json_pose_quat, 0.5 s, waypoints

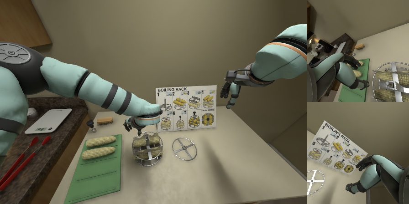R 398 -301 1232, 0 0 -100, 94 -34 0, 52, tips 13 7 104, 18 72 105, 3 71 105. L 434 55 1042, 0 0 -100, -62 -79 0, 45, tips 13 -10 105, 20 -68 105, 5 -68 105. Base. Camera 118 -9 1447, 80 -7 -60, -8 -100 0
{"right": {"position": [0.398, -0.301, 1.232], "rotation": [0.002, 0.820, 0.573, 0.001], "gripper": 0.052, "thumb": [0.013, 0.007, 0.104], "index": [0.018, 0.072, 0.105], "middle": [0.003, 0.071, 0.105]}, "left": {"position": [0.434, 0.055, 1.042], "rotation": [0.001, -0.945, 0.327, 0.002], "gripper": 0.045, "thumb": [0.013, -0.010, 0.105], "index": [0.020, -0.068, 0.105], "middle": [0.005, -0.068, 0.105]}, "base": [0.000, 0.000, 0.000]}

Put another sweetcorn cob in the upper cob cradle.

{"right": {"thumb": [0.013, 0.006, 0.105], "index": [0.018, 0.071, 0.105], "middle": [0.003, 0.072, 0.105]}, "left": {"position": [0.432, 0.104, 1.020], "rotation": [0.004, -1.000, -0.005, 0.003], "thumb": [0.013, -0.010, 0.104]}}
